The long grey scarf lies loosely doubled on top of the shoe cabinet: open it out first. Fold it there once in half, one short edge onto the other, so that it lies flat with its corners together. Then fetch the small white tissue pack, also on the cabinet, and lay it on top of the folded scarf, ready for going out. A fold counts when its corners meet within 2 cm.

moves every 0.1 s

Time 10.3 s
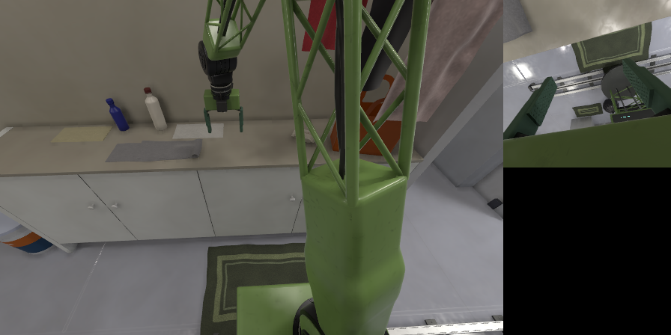C547 R478612400500600500600500506104e519478319

hold
B500501500
B500505499
B500510497
B500515495
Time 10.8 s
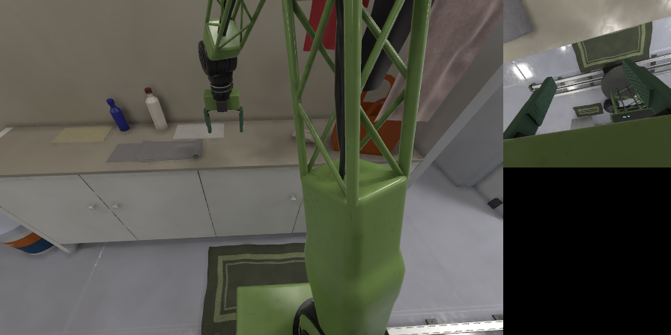C547 R478612400500600500600500506104e519478319

B500520494
B500524492
B500529491
B499534490
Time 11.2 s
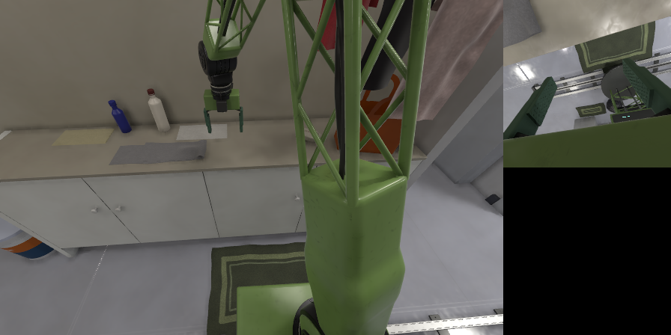C547 R478612400500600500600500506104e519478319

B499538489
B499542487
B498546486
B498550485
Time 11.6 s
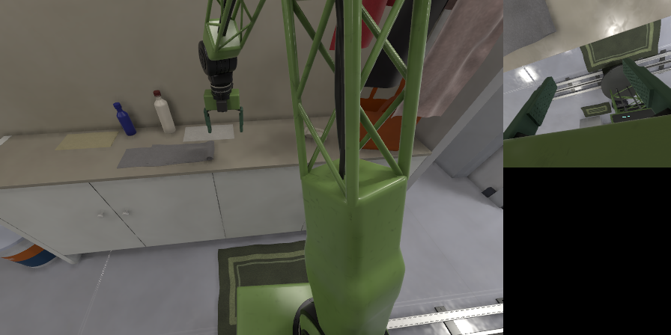C547 R478612400500600500600500506104e519478319

B497553484
B495556482
B495559482
B494562481
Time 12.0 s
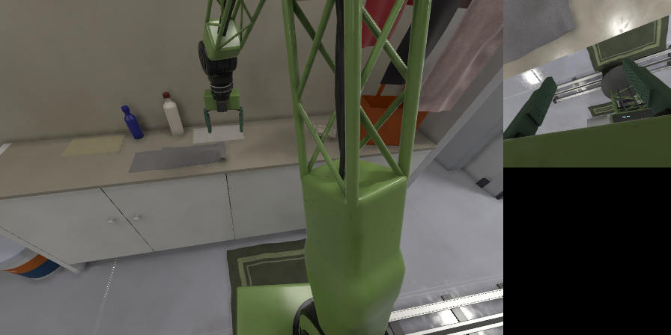C547 R478612400500600500600500506104e519478319

B492565480
B492567480
B491569480
B488570479
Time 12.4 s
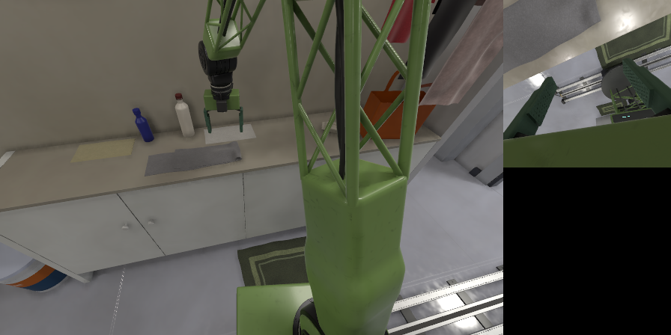C547 R478612400500600500600500506104e519478318

B487570478
B487571478
B485571478
B483571479
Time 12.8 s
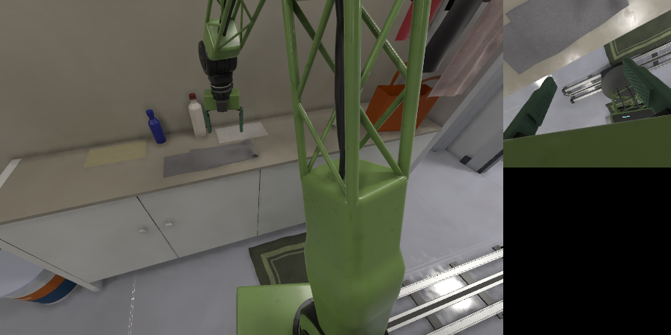C547 R478612400500600500600500506104e519478319

B483570479
B482569478
B481568479
B481566479
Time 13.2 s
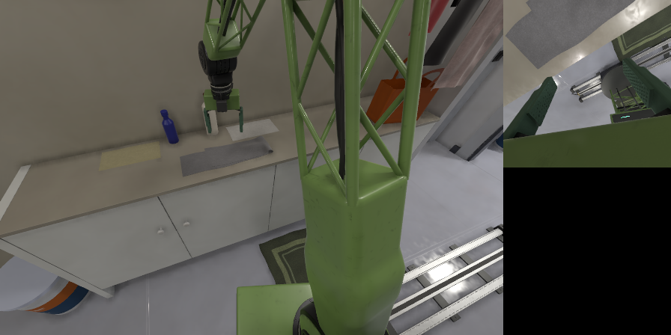C547 R478612400500600500600500506104e519478319

B480564480
B479561480
B479559481
B480556482
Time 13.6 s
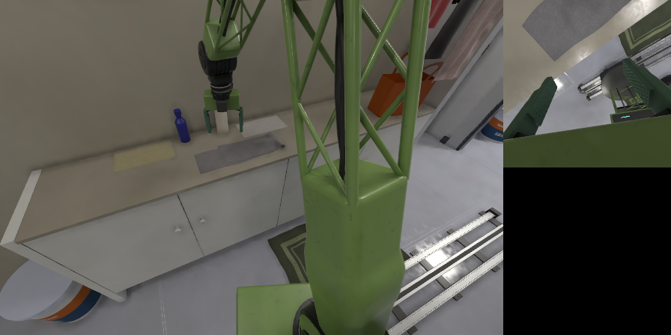C547 R478612400500600500600500506104e519478319

B480553483
B480549484
B481546485
B482542486
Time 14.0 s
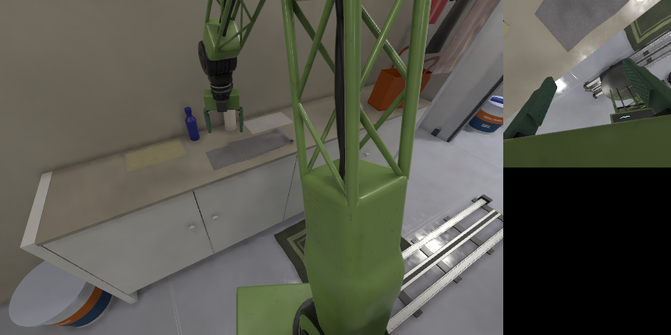C547 R478612400500600500600500506104e519478319

B483538488
B484534489
B486530490
B488526491
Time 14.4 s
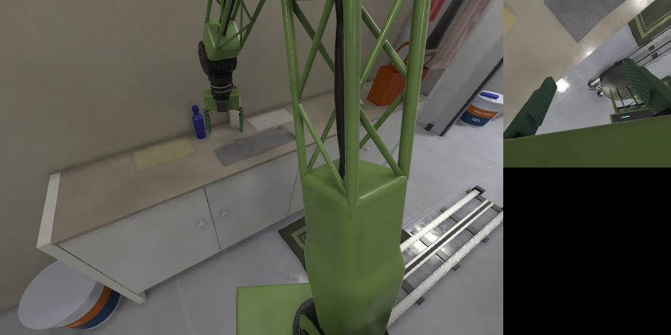C546 R478612400500600500600500506104e519478319

B490522493
B492517494
B493512495
B495508497
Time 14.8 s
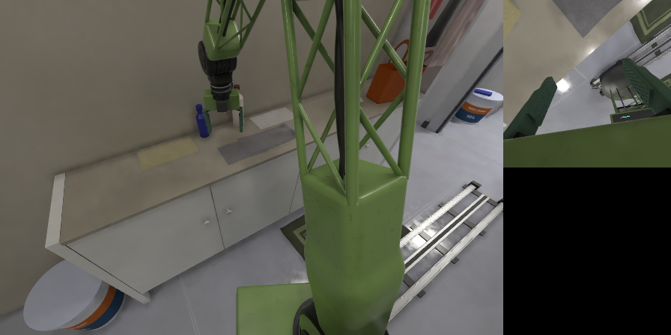C547 R478612400500600500600500506104e519478319

B498505499
hold
hold
hold
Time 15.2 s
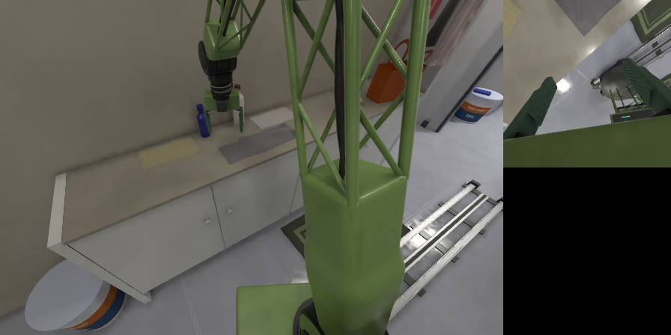C547 R478612400500600500600500506104e519478319

hold
hold
R503509509500497500460
R507519519500493500460
R510529528500490500460
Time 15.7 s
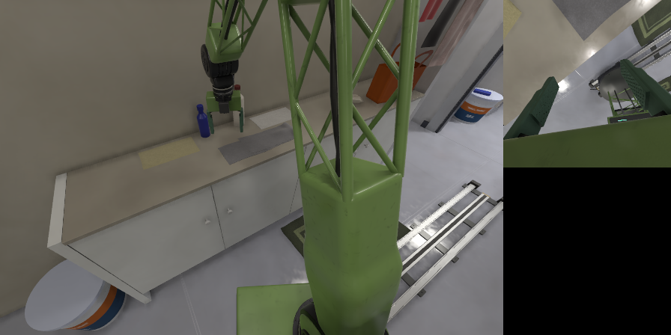C547 R479616404500600500599500511090e518480323

R512534531500488500469
R513539536500487500500
R514541540500486500500
R515541540501486500500
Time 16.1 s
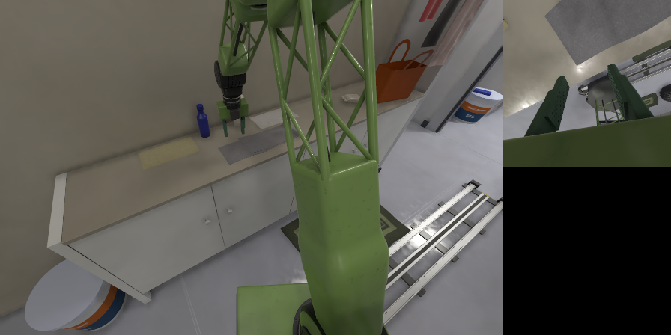C547 R485632420500600499595500530059e516489342

R515541539501486500500
R513536534501487500500
R511530529501489500500
R507522522501492500500
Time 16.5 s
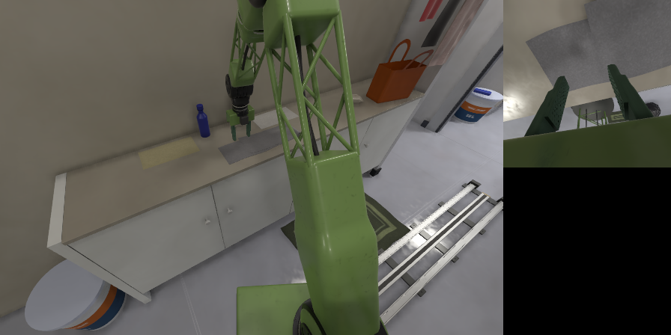C547 R490648435500600500588500548059e516501359

R505516516500495500500
R503508508
R501502502501499500500
hold
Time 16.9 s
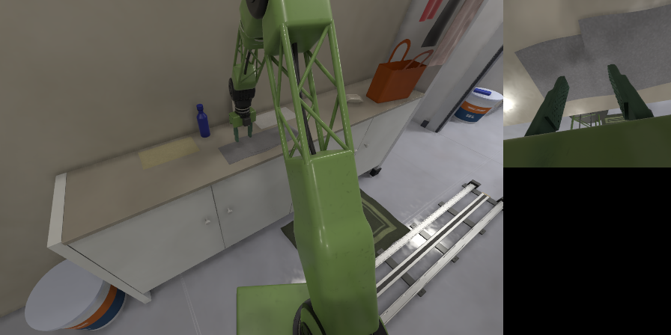C547 R492652439500600500585500552059e516504364

R500500500
R500501501500500500460
R501502501500500499460
R502503502500500499462
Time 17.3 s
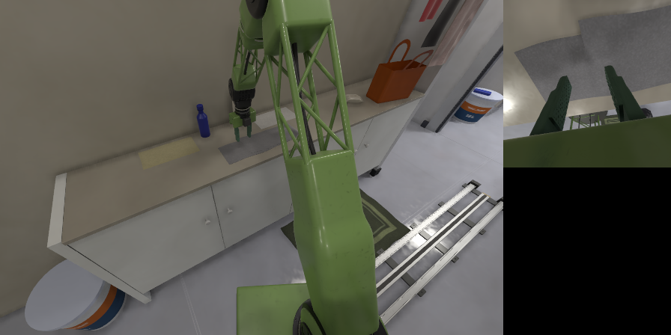C547 R492653439500600500585500552045e516504364

R503504502501500499500
R503504503501500499500
R501505502
R501505501
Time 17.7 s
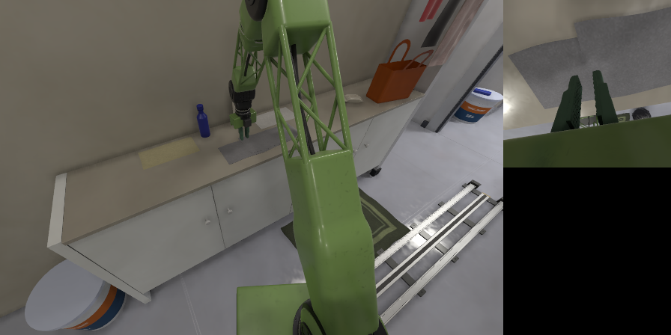C547 R493654440502600501585498552018e515506365

R500505499
R500506499
R500506500
R500506500
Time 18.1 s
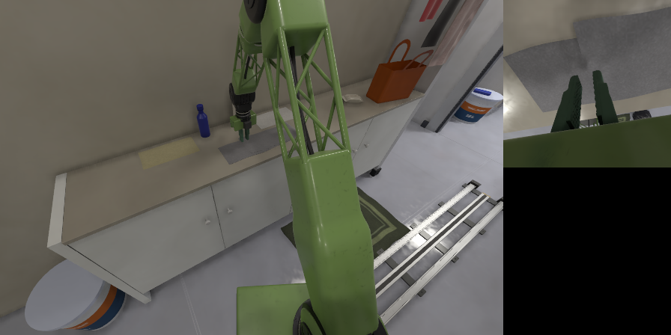C547 R493657440502600501585498552018e515507366

R500505500
R500505500
R500505500
R500506500
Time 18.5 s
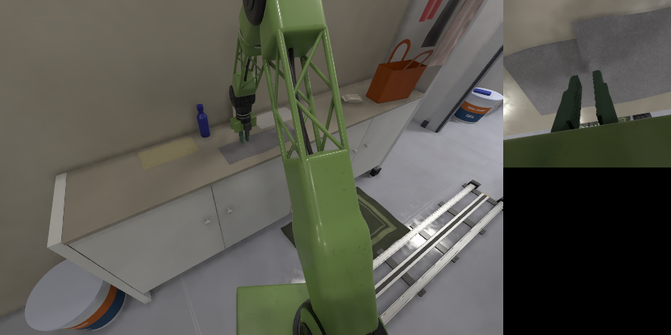C547 R493659440502600501585498552018e515508368

R500506501
R500506500
R500506500
R500506500
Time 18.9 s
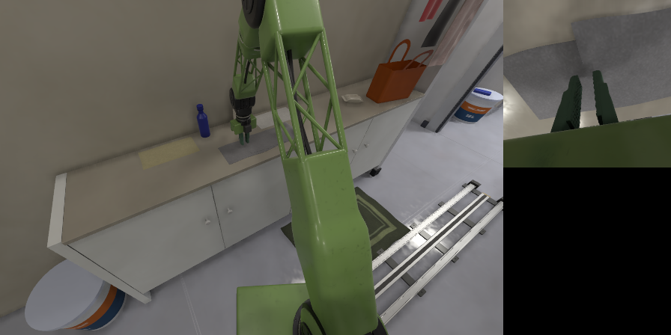C547 R493662440502600501585498552018e514509369

R500506500
R500505500
R500505500
R500505500
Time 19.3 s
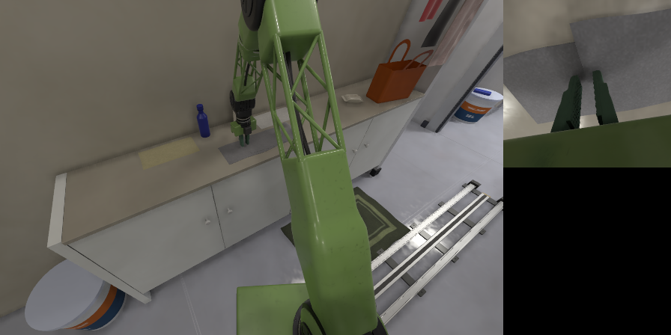C547 R493664440502600501585498552018e514511371

R500506500
R500506500
R500506500
R500500500
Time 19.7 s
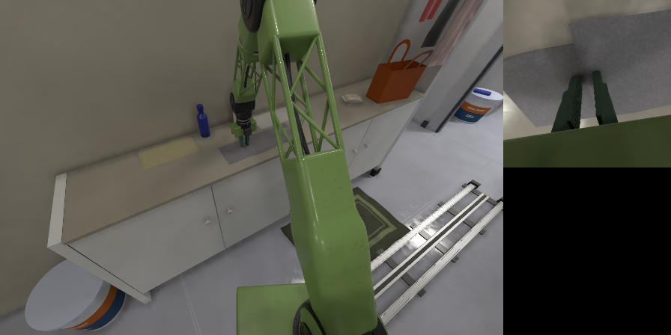C547 R493666440502600501585498552018e513511372

hold
hold
hold
hold
hold
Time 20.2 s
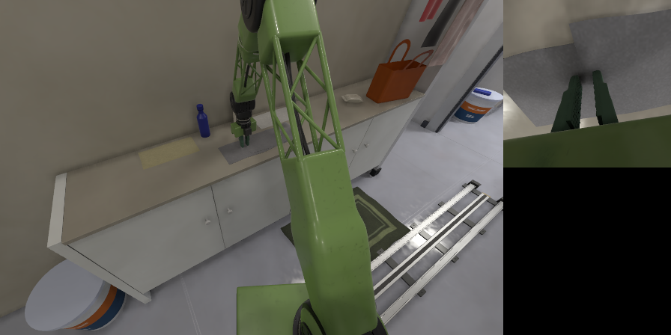C547 R493665440502600501585498552018e514511371

R502501501500500500540
R505502503500500500540
R508502505500500500540
R509503506500500500540
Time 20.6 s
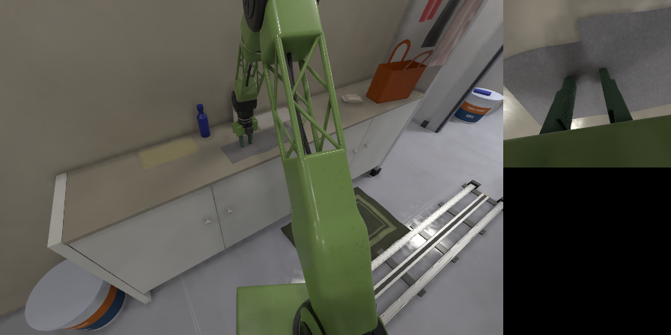C547 R495665442502600502585498552041e515511372

R509505506499500500536
R509506505
R507507504500500499500
hold
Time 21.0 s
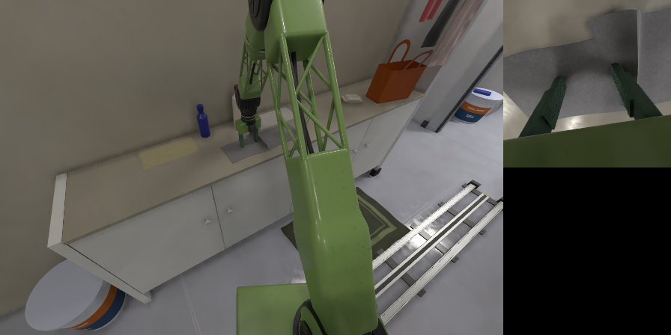C546 R498663444501600501585498552069e517511372

R502509501
hold
hold
R501495501500500499497
R502488501
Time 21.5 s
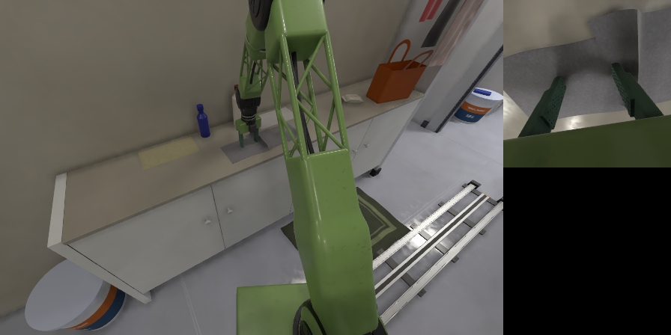C547 R499662444501600501585499552070e518510371

R505478501499500500500
R508472505
R520475512
R531486518
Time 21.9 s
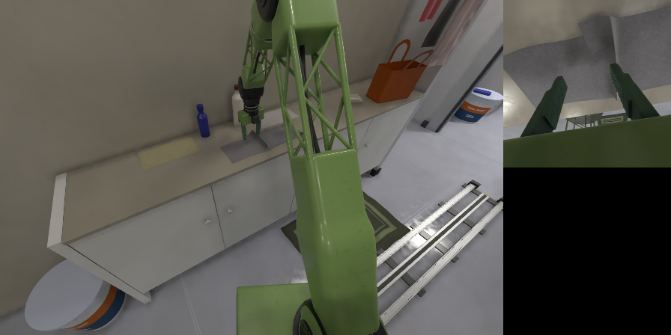C547 R503652446501600500585499553066e522506368

R529504518
R519518512
R508523505500500500503
R503522501
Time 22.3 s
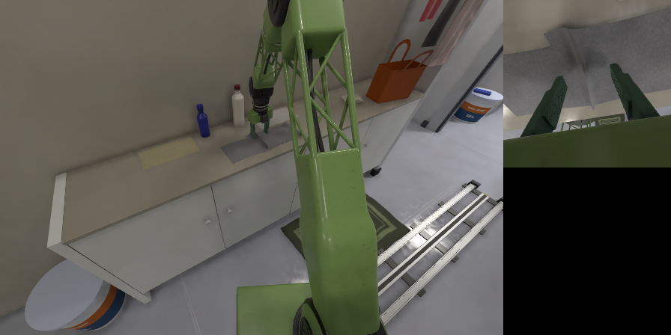C547 R512657451501600500585500552068e527510373

R500517500
R500511500
R500505500
hold
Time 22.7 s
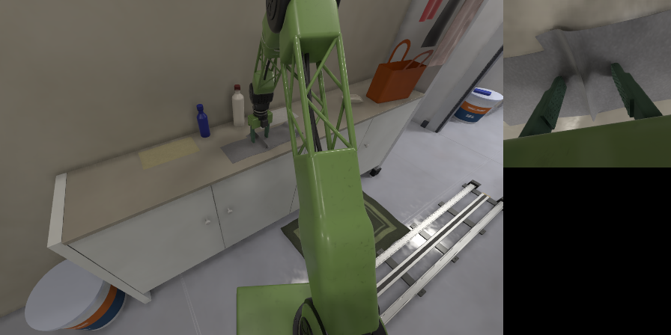C547 R512663452501600500585499552069e526513376

hold
hold
R500502500500500500460
R500504500500500500460
R500505500500500500460
